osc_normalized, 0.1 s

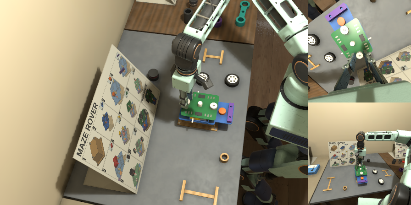R 386 168 116, 0 0 -100, 3 100 0, 29. Base. Camera 148 757 1140, 28 -44 -85, -90 -42 -8

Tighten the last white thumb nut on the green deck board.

[0.000, 0.000, 0.000, 0.000, 0.000, 0.000, 0.71, 0.000, 0.000, 0.000]
